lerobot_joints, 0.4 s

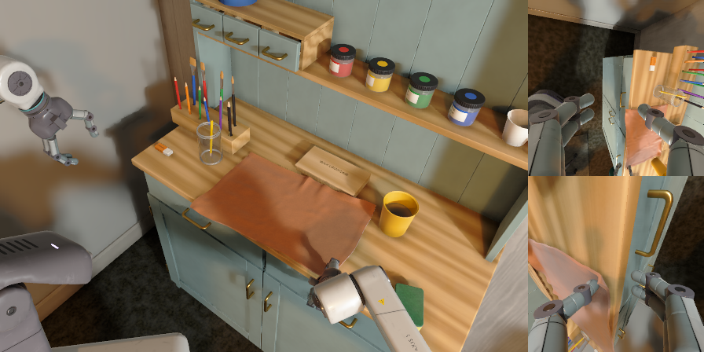R joints 116 130 -106 139 -117 55 49, 413 -467 819, 59 -12 -80, -66 50 -56, 44, tips 0 -32 146, 12 29 147, -12 29 146. L joints 142 27 -117 71 -54 72 -9, 699 75 1069, 24 -25 -94, 66 -67 35, 61, tips 0 39 145, 12 -38 147, -12 -39 147. Torso joints 134. Camera -78 -240 1727, 68 -10 -72, -14 -99 2
{"right_j1.pos": 115.6, "right_j2.pos": 129.7, "right_j3.pos": -106.5, "right_j4.pos": 139.4, "right_j5.pos": -116.9, "right_j6.pos": 54.6, "right_j7.pos": 48.6, "right_grip.pos": 35, "right_thumb_x.pos": 0.0, "right_thumb_y.pos": -32.3, "right_thumb_z.pos": 145.9, "right_index_x.pos": 11.5, "right_index_y.pos": 28.7, "right_index_z.pos": 146.6, "right_middle_x.pos": -11.5, "right_middle_y.pos": 29.1, "right_middle_z.pos": 146.3, "left_j1.pos": 142.2, "left_j2.pos": 27.1, "left_j3.pos": -117.3, "left_j4.pos": 71.2, "left_j5.pos": -54.3, "left_j6.pos": 72.4, "left_j7.pos": -8.7, "left_grip.pos": 48, "left_thumb_x.pos": 0.0, "left_thumb_y.pos": 39.2, "left_thumb_z.pos": 145.3, "left_index_x.pos": 11.5, "left_index_y.pos": -38.1, "left_index_z.pos": 146.7, "left_middle_x.pos": -11.5, "left_middle_y.pos": -38.6, "left_middle_z.pos": 146.9, "t1.pos": 134.4}

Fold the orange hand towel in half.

{"right_j1.pos": 115.7, "right_j2.pos": 132.5, "right_j3.pos": -107.3, "right_j4.pos": 142.8, "right_j5.pos": -118.3, "right_j6.pos": 55.2, "right_j7.pos": 49.2, "right_grip.pos": 32, "right_thumb_x.pos": 0.0, "right_thumb_y.pos": -29.3, "right_thumb_z.pos": 144.9, "right_index_x.pos": 11.5, "right_index_y.pos": 28.7, "right_index_z.pos": 146.5, "right_middle_x.pos": -11.5, "right_middle_y.pos": 29.2, "right_middle_z.pos": 146.3, "left_j1.pos": 142.2, "left_j2.pos": 27.1, "left_j3.pos": -117.3, "left_j4.pos": 71.1, "left_j5.pos": -54.3, "left_j6.pos": 72.4, "left_j7.pos": -8.7, "left_grip.pos": 48, "left_thumb_x.pos": 0.0, "left_thumb_y.pos": 39.3, "left_thumb_z.pos": 145.4, "left_index_x.pos": 11.5, "left_index_y.pos": -38.6, "left_index_z.pos": 146.7, "left_middle_x.pos": -11.5, "left_middle_y.pos": -38.5, "left_middle_z.pos": 146.8, "t1.pos": 134.3}
